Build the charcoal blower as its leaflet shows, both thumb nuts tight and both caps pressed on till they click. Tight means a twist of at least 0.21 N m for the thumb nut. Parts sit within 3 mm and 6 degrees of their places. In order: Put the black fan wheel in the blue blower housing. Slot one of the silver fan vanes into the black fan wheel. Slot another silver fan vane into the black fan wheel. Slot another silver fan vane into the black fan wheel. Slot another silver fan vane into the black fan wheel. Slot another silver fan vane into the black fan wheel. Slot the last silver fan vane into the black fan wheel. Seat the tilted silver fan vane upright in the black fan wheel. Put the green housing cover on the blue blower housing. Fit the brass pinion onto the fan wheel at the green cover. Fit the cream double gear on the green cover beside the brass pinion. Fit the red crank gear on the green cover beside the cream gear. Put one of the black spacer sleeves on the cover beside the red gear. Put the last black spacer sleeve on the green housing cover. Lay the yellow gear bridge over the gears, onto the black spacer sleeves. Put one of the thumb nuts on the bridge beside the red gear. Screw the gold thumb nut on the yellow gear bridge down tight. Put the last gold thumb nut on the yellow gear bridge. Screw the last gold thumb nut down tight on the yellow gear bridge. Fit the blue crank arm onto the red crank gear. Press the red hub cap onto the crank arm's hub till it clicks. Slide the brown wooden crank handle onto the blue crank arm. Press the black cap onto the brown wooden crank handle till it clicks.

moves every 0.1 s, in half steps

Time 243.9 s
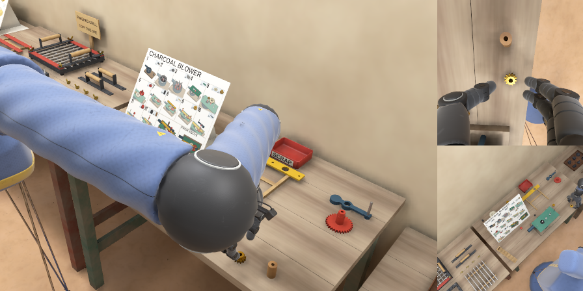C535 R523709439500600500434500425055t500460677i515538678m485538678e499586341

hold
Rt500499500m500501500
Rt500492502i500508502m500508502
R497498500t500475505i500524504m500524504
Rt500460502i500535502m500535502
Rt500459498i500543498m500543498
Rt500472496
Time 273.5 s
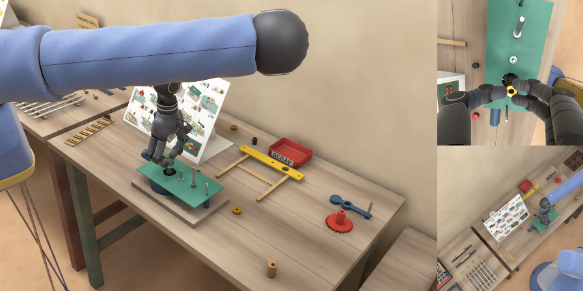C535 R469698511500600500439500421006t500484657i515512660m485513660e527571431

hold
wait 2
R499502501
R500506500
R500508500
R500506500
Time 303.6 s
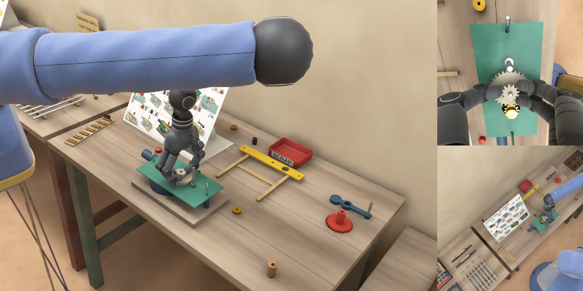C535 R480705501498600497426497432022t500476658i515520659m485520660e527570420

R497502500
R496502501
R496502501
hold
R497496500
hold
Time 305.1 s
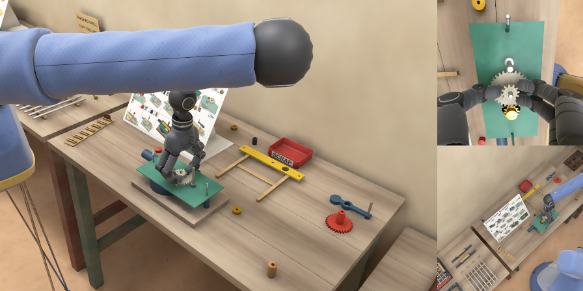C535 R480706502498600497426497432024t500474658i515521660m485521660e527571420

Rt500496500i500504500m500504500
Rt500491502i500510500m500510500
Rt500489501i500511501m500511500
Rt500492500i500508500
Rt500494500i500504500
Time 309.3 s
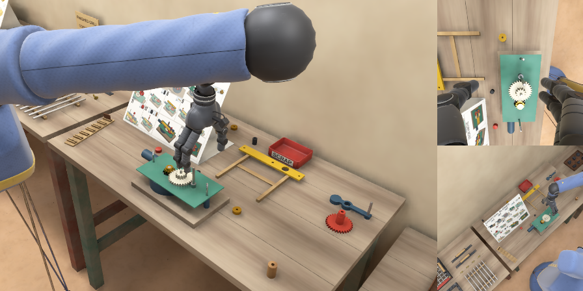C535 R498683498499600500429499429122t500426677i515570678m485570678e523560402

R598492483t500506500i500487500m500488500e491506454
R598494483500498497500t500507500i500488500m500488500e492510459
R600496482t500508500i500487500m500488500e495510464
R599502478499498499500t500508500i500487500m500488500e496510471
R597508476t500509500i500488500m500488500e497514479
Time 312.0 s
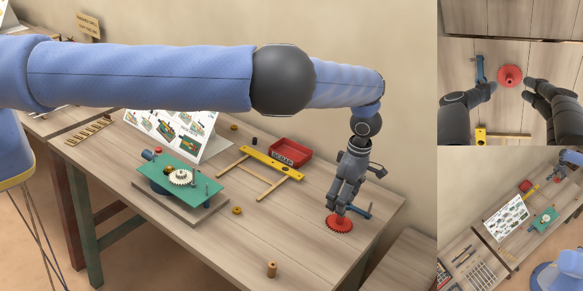C535 R597703475500600500433500426050t500463676i515536678m485535678e525575402

hold
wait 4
R497502500t500505500i500495499m500496500
R499508501499500501500i500495499
R500518503497500503500i500495500
R498524504496500504500t500504500i500496500m500496500
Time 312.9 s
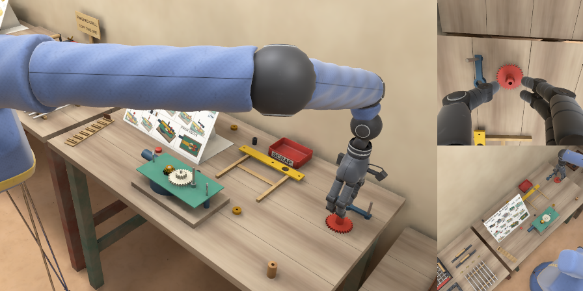C535 R598706475498600499433498426041t500468676i515531678m485531678e526576405

R499530501t500500501i500501500m500501500
R499530501496500501500t500504500i500498500m500498500
R499526499t500502500i500498500m500498500
R497520500500500500500t500505499i500497500
R496516498t500501500
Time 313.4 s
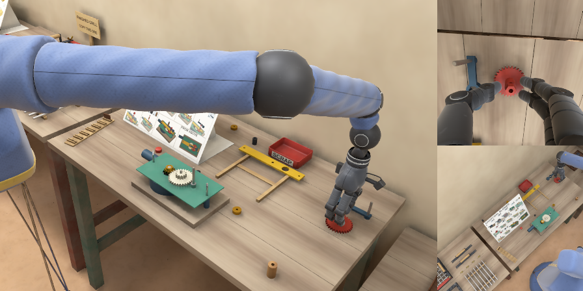C535 R598714475496600497433495426034t500472676i515528678m485528678e527581410

R497510500t500504499i500498500m500498500
Rt500499500i500500501m500499500
hold
R496496501
Rm500500501
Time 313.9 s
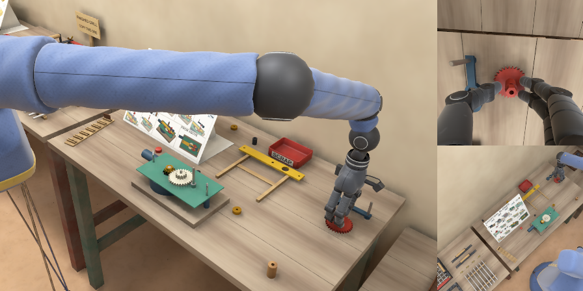C535 R598715475497600497433495426033t500472676i515528679m485527677e527582410

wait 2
Rt500504501i500494500m500495500
Rm500494500
Rt500505500i500494499
Rt500506500i500494500m500494500
Rt500506500i500494500m500494500
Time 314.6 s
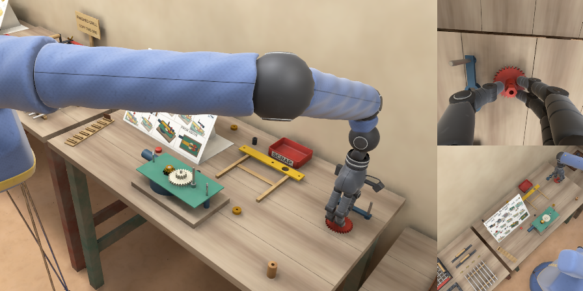C535 R598716475497600497433495426022t500477677i515521678m485521678e527582410

Rt500505500i500495500m500494500
Rt500506500i500494500m500494500
Rt500503499i500497499m500498499
Rt500508496i500494497m500495497
Rt500513494i500490495m500491496
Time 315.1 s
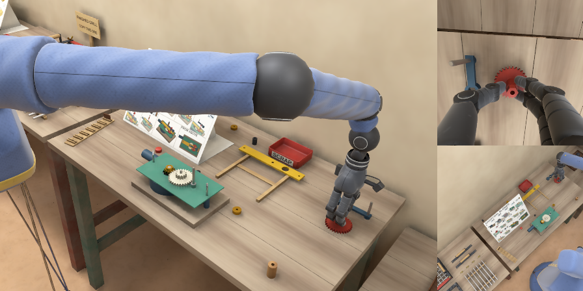C535 R598715475497600497433495426014t500481677i515518679m485517679e527582410

Rt500514494i500489495m500490496
Ri500490497
Rt500512495
hold
hold
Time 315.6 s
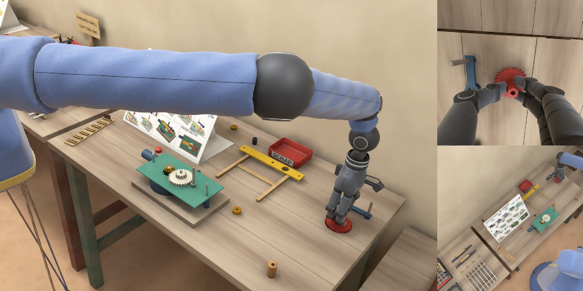C535 R598716475497600497433495426010t500483676i515516678m485516677e527582410

R497494500
R497492500
R497488500
R497484500
R497480500
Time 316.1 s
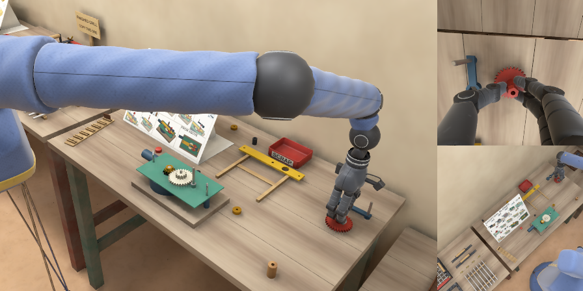C535 R598714475497600497433495426010t500483676i515516678m485516677e527581410

R497478500
R497476500
R497478500
R497482500
R497488500
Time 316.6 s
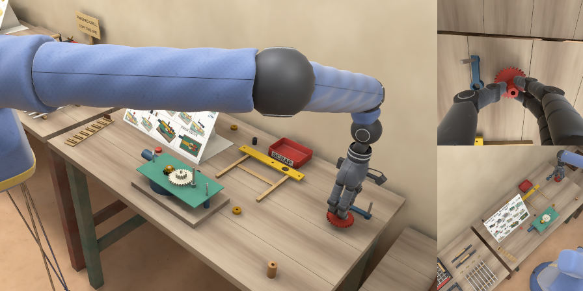C535 R598710475497600497433496426010t500483676i515516678m485516677e527579408

hold
R497494500
hold
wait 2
R492480500500502500500
R484462501499504501500
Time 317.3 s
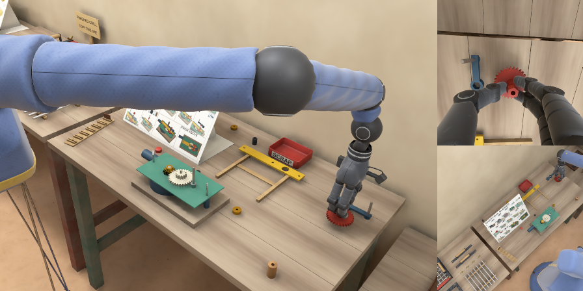C535 R597708475497600497433495426010t500483676i515516678m485516677e527578408

R477440499499506501500
R469430501499508501500
R457432504498510504500
R444442507498510504500
R433456510499508501500
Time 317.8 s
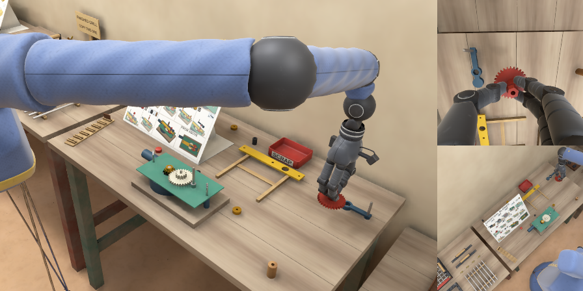C535 R587692476495600496427494432010t500483676i515516678m485516677e525571401

R423466513499508501500
R419474515499510501500
R414480519500510503500
R411480519500510503500
R413480517500510503500e494484484
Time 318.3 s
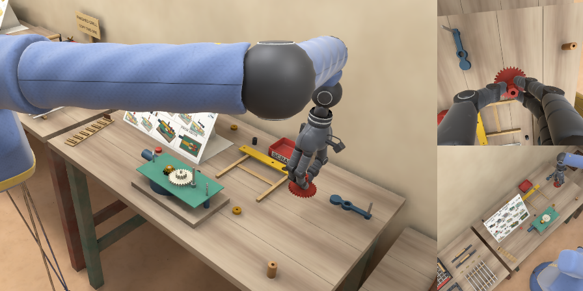C535 R568687479495600496422494438010t500483676i515516678m485516677e522570391

R411480519500510503500e493470493
R410480517500510503500e493478490
R409480516500510503500e495492488
R412480516501510501500
R413480517499508501500
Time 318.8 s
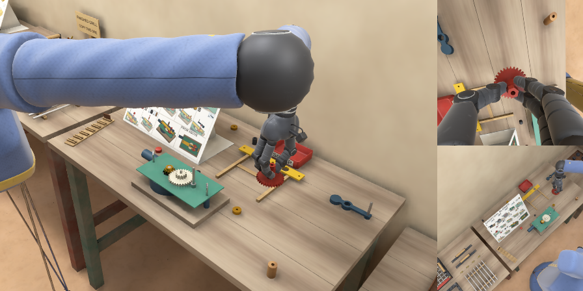C535 R545682484494600497416494445010t500483676i515516678m485516677e520565387

R413482517499508501500
R413482520500510503500
R411482519500510503500e500496500
R410482520501510501500e498484507
R410482520501508501500e497468514
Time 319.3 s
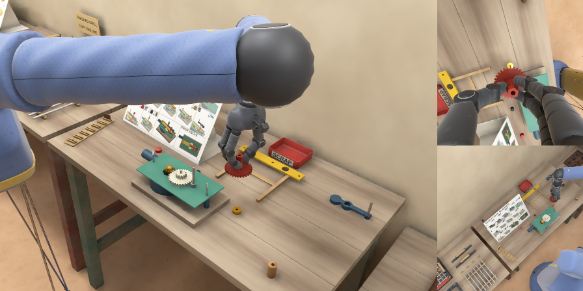C535 R522678488494600497412494453010t500483676i515515678m485516677e520562387

R410486517500508503500e499472517
R412488516500508503500e502486517
R412496513499506501500e505496517
R416500512500504500500e505500517
R430500510501504501500
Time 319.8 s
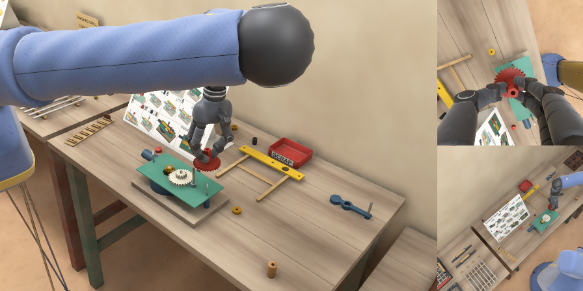C535 R498677492494600498409494459010t500483676i515515678m485516677e520557393

R444500507
R456508505500502503500
R469514504
R481510503
hold
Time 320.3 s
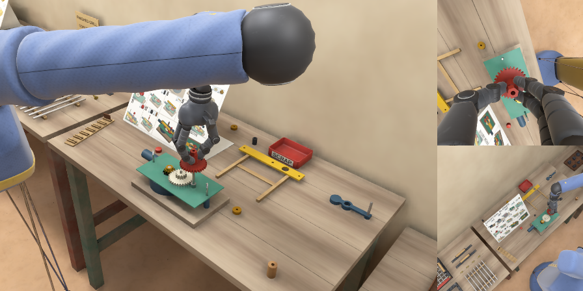C535 R490679494493600498409493460010t500483676i515515678m485516677e522559397

R496498498
hold
hold
hold
Rt500511496i500490496
hold
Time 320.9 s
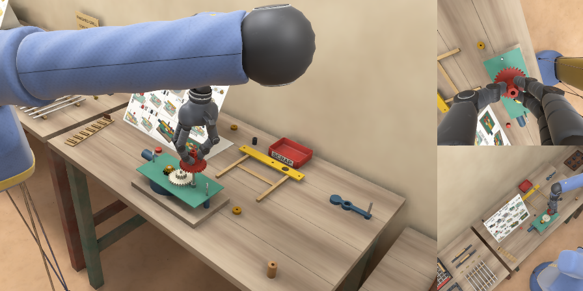C535 R490680493493600498409493460010t500483676i515515678m485516677e522559397

hold
R499498501
R499502501
R499504501
R499504501
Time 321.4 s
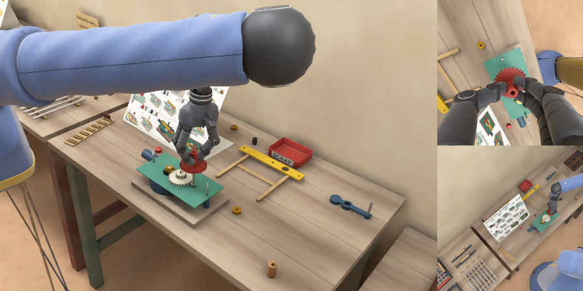C535 R490681494493600498409493460010t500483676i515515678m485516677e522559397

R499502501
R497500500
R497498500
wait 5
R497498500
R497500500
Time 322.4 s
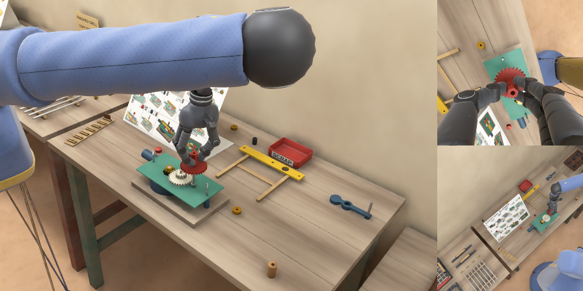C535 R490681494493600498409493460010t500483676i515515678m485516677e522560397

R497502500
hold
R496500501
R496502501
R497504500
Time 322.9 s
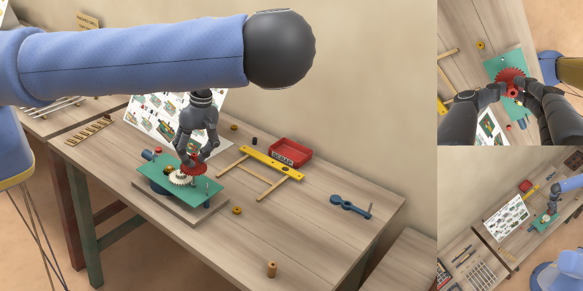C535 R490683494493600498409493460010t500483676i515515678m485516677e522561398

R497506500
R496508501
R496508501
R497508500
R497508500e500502500
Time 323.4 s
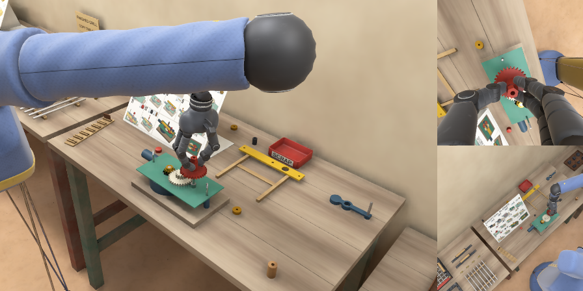C535 R490686494493600498409493460010t500483676i515515678m485516677e523562398

R497508500
R497508503
R496508501
R497508500
R497508500
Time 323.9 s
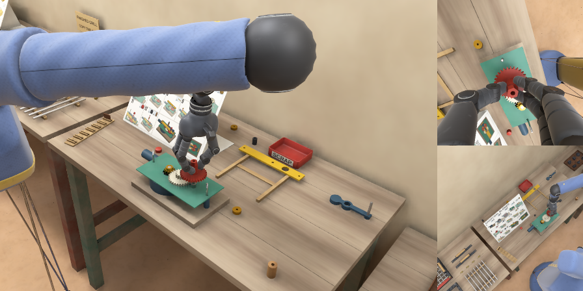C535 R490689494493600498409493460010t500483676i515515678m485516677e523563399

R497508500
R499508501
R499508501
R496510501
R496508501
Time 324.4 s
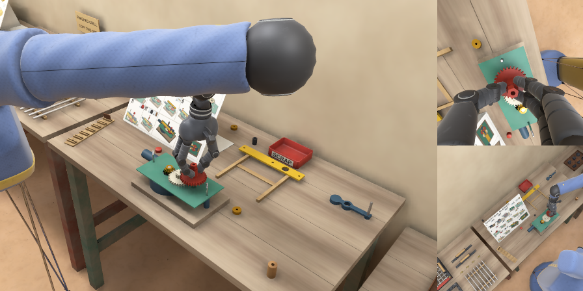C535 R490691494493600498409493460009t500483676i515515678m485516677e524565400

R499508501
R499506501
R497504500
R497504500
R497504500
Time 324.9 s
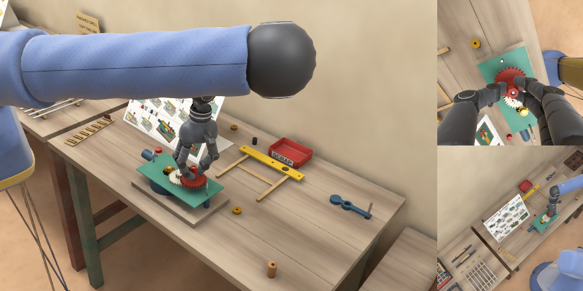C535 R490694494493600498409493460009t500484676i515515678m485516677e524566400

R497504500
R497504500
R499504501
R499504501
R496502501
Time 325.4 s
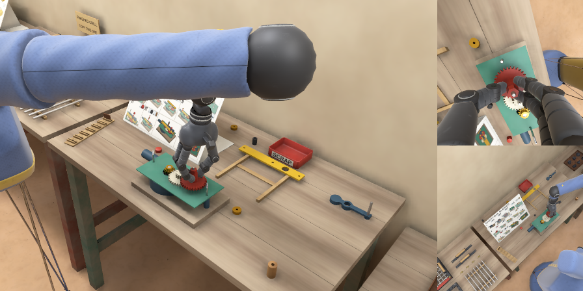C535 R490696494493600498409493460009t500484676i515515678m485516678e524567401

R496502501
hold
R499500501
R497500500
R497500500
R497496500
hold
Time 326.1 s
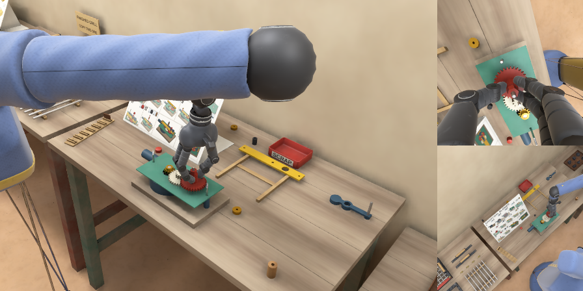C535 R490696494493600498409493460009t500484676i515515678m485516677e524568401

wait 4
Rt500506498i500494498m500494498
Rt500501500i500499500m500499500
Rt500499500i500501500m500501500
Rt500498500i500503500m500503500
Rt500497499i500503499m500503499
Rt500494500i500506500m500506500
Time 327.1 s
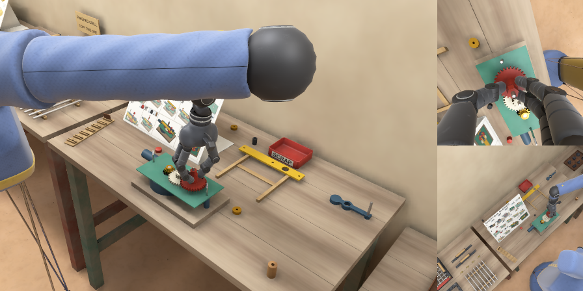C535 R490696494493600498409493460016t500480676i515519678m485519677e524568401

Rt500489500i500511500m500511500
Ri500509500m500509500
Rm500505500
Rt500498500i500502500
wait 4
R496494501
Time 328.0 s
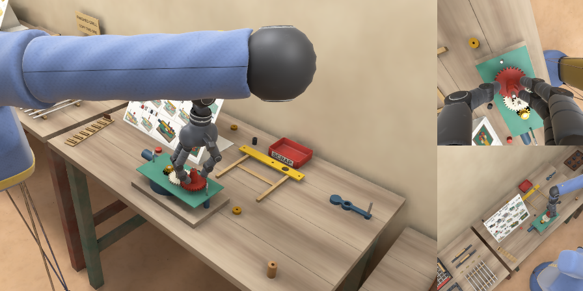C535 R490696494493600498409493460036t500470676i515528678m485528678e524568401

R496488501
R497478500501498499500
R497466500500492497500
R497456500502484496500
R496452501502476496500
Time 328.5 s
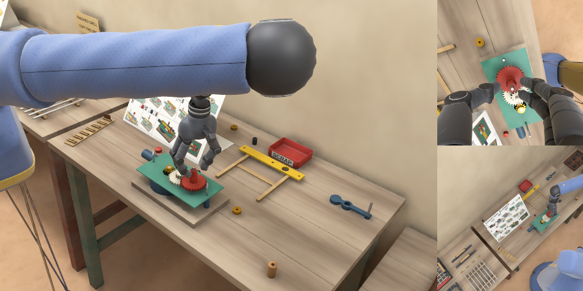C535 R490689494495600499412495452036t500470676i515528678m485528678e523565399

R496452501502472496500
R497458500502472493500e493476493
R497468500502476493500e495480491
R497478500502480496500e496490493
R497488500501486499500e496498490
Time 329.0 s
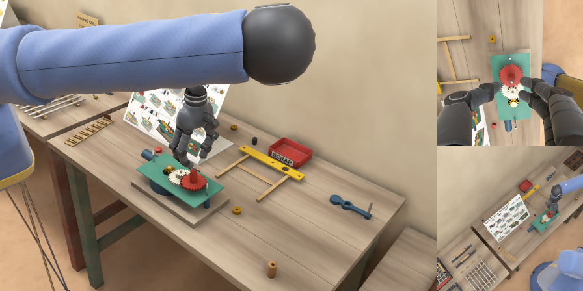C535 R490681494500600500425500434036t500470676i515528678m485528678e522559398

R497494500
hold
hold
hold
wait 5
R509500516
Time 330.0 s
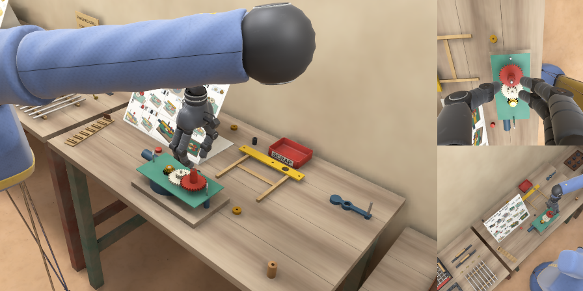C535 R490681493500600500426500433036t500470676i515528678m485528678e522558397

R521504532t500503500i500498500m500498500
R534506553499498499500i500497500
R545506567499496499500i500499500m500499500
R555508578t500505498i500496499m500496499e508500563
R556508579501498499500t500501500i500499500m500500501e507500561
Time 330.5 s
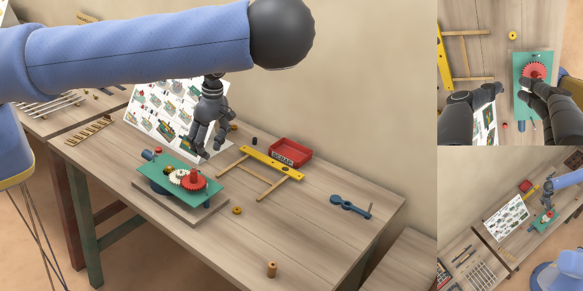C535 R502683510499600499427499432028t500475676i515525677m485525677e524559411

R557506578501496499500t500503500i500498500m500498500e506502560
R557506578t500499501e506504563
R555508578501498499500t500501500m500498500e506508565
R556508579501496499500t500499500m500499500e503508568
R556508579e501510569
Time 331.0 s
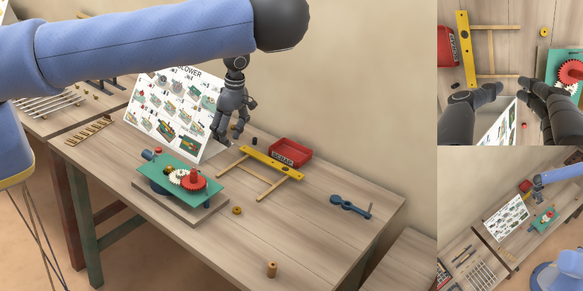C535 R518686531499600499429499429027t500475676i515524678m485524678e525559429

R556508579e500512571
R552510580503498497500e497514573
R547516581502496496500
R542520581
R539524584501496499500
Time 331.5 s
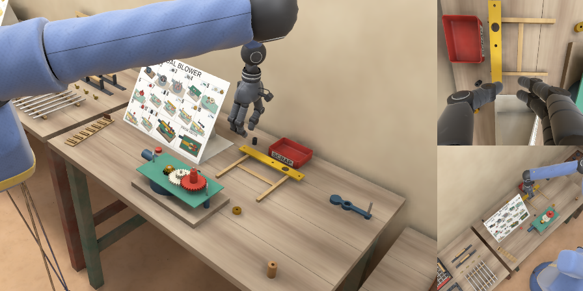C535 R531691552499600499431499428027t500474676i515524678m485524678e524562450

R537528585
R534530585
R530528581502498496500e480528588
R526532573502496496500
R520536563
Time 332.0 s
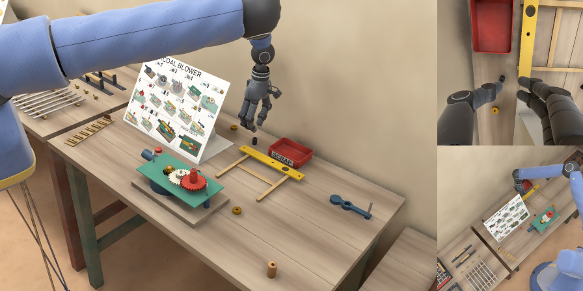C535 R541700573499600499433499426027t500474676i515524678m485524678e519569473

R512546549
R504540531
R498532515501500499500
R497516506
hold
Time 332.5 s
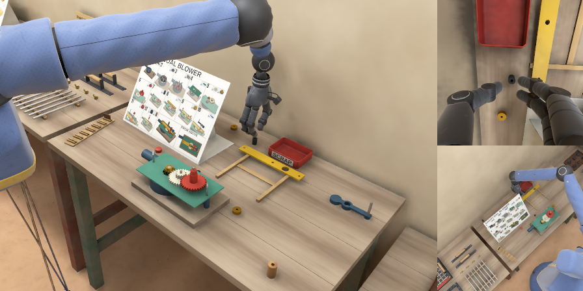C535 R542708579500600500433499426027t500474676i515524678m485524678e516577482

R496498498
hold
hold
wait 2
R497502500499500501500
R499508499497500503500t500503499i500498499m500497499
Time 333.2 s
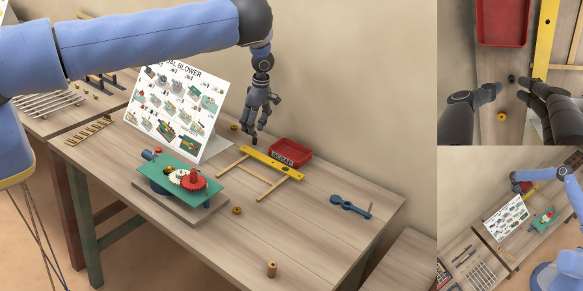C535 R542709579499600500433499426027t500474676i515524678m485524678e516577483

R499514499496500504500t500500501i500501500m500499500
R499518499496500504500t500503500i500498500m500498500
R499522499497500503500t500504499i500497500m500497500
R499522499t500502500i500498500m500499500
R499520499t500501500i500500501m500499500
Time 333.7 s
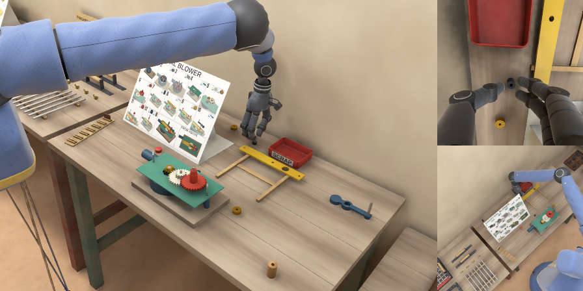C535 R542715579496600497433495426021t500478676i515522677m485521677e515581486

R497516497499500499500t500503499i500498499m500498499
R497512497t500499501i500500501m500500501
R497506500500500500500m500501501
R497502500
Rt500499500
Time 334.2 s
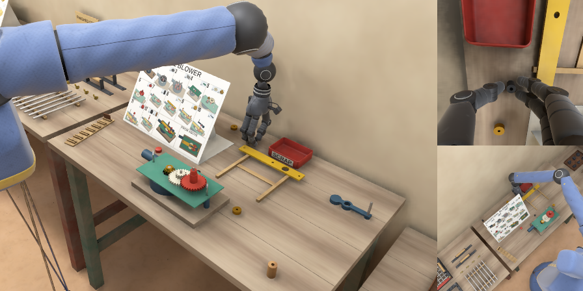C535 R542718578496600496433495426022t500477677i515522678m485521678e515584487

hold
hold
Rt500505500i500494500m500495500
hold
Rt500505500i500494500m500494500
Rt500505500i500494500m500494500
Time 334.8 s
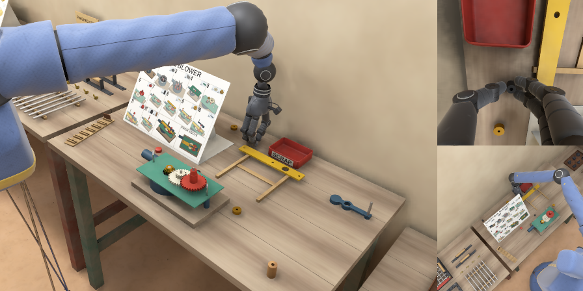C535 R542718578496600496433495426013t500482677i515517679m485517678e515584487

Rt500505500i500494500m500494500
Rt500505500i500494500m500494500
Rt500500499i500499499m500494499
Rt500502499i500497499m500498499
Rt500505498i500495498m500496498
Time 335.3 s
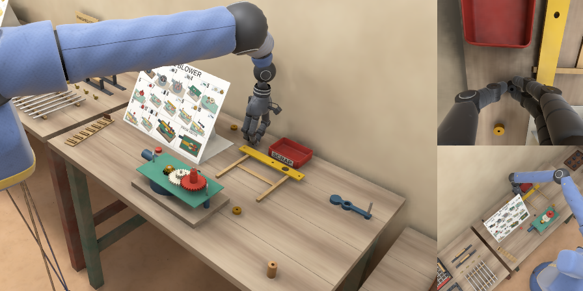C535 R542718578496600496433495426006t500483677i515513679m485512679e515584487

Rt500509497i500493497m500495497
Rt500510496i500492497m500493497
hold
hold
Rt500505498
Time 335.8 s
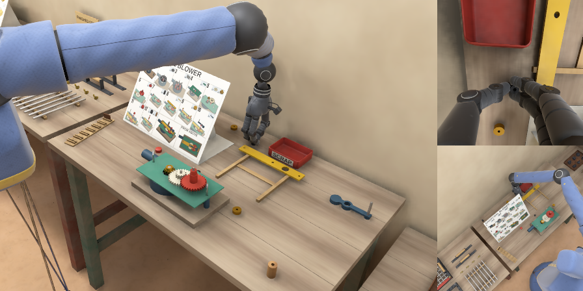C535 R542718578496600496433495426000t500490674i515508677m485508677e515584487

Rt500502499i500498499m500498499
hold
hold
R497494500
R497492500
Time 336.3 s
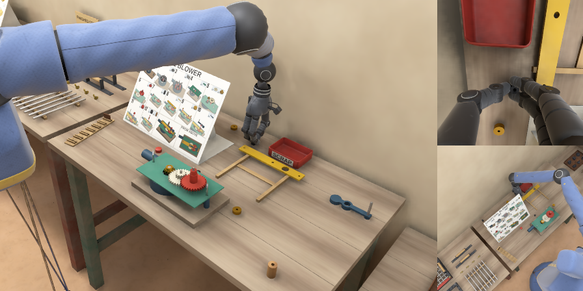C535 R542718578496600496433495426000t500490674i515508677m485507676e515584487

R497488500
R497486500t500503499
R497482500i500497499
R497480500
R497478500
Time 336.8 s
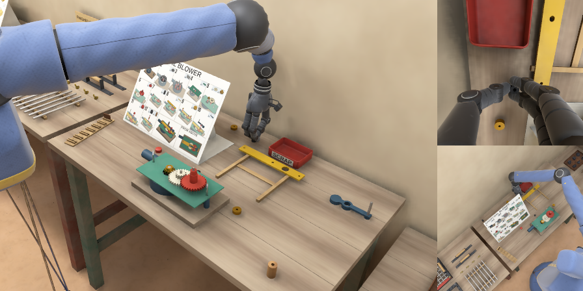C535 R542714578496600496433495426000t500490675i515507677m485507676e515582486

R497480500
R497484500
R497488500
hold
hold
R497496500
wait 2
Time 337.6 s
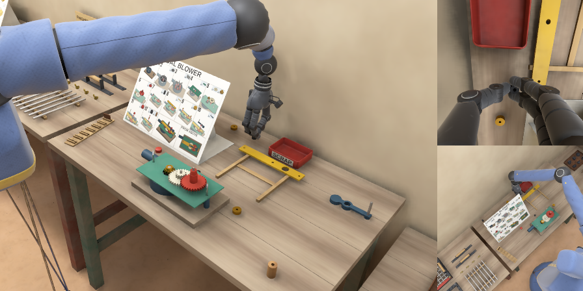C535 R542712578496600496433495426000t500490675i515507677m485507676e515580486

R498480491
R498462480e505476485
R496442466
R491432454
R486438440t500504499m500498499
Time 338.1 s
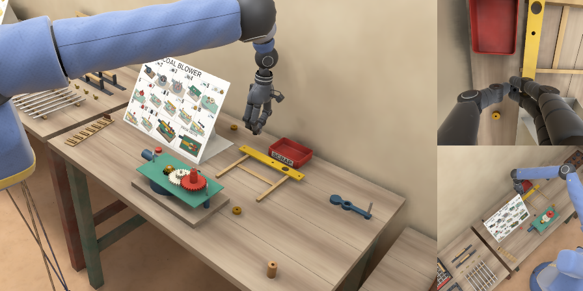C535 R542702572497600497433495426000t500490675i515507677m485507676e518571477

R476452432
R467464422
R463470418i500497499m500497499
R461472413e515478419
R459472413e511478420
